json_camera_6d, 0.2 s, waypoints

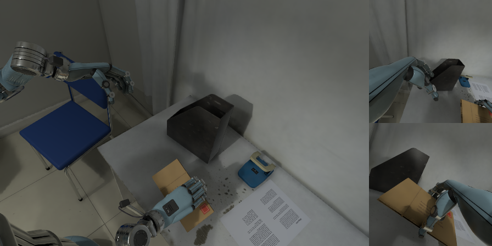R -4 244 759, 4 31 95, 80 -57 15, 108, tips 16 21 126, 25 148 128, 6 148 127, -12 148 122, -28 145 106. L -206 -91 695, 47 84 28, -54 52 -66, 60, tips 16 -51 128, 25 -127 127, 6 -127 127, -11 -128 122, -27 -130 106. Camera 875, 7 -65 -76
{"right": {"position": [-0.004, 0.244, 0.759], "rotation": [-0.593, -0.758, 0.272, 0.804, -0.575, 0.152], "gripper": 0.108, "thumb": [0.016, 0.021, 0.126], "index": [0.025, 0.148, 0.128], "middle": [0.006, 0.148, 0.127], "ring": [-0.012, 0.148, 0.122], "little": [-0.028, 0.145, 0.106]}, "left": {"position": [-0.206, -0.091, 0.695], "rotation": [0.699, -0.161, -0.697, -0.541, 0.518, -0.663], "gripper": 0.060, "thumb": [0.016, -0.051, 0.128], "index": [0.025, -0.127, 0.127], "middle": [0.006, -0.127, 0.127], "ring": [-0.011, -0.128, 0.122], "little": [-0.027, -0.130, 0.106]}}

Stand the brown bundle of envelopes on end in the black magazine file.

{"right": {"position": [-0.009, 0.231, 0.754], "rotation": [-0.564, -0.793, 0.230, 0.823, -0.563, 0.074], "gripper": 0.095, "thumb": [0.015, 0.028, 0.128], "index": [0.025, 0.143, 0.130], "middle": [0.006, 0.140, 0.128], "ring": [-0.011, 0.144, 0.123], "little": [-0.028, 0.146, 0.106]}, "left": {"position": [-0.204, -0.074, 0.708], "rotation": [0.667, -0.273, -0.693, -0.513, 0.507, -0.693], "gripper": 0.060, "thumb": [0.016, -0.051, 0.128], "index": [0.025, -0.127, 0.127], "middle": [0.006, -0.128, 0.127], "ring": [-0.011, -0.129, 0.122], "little": [-0.027, -0.130, 0.106]}}
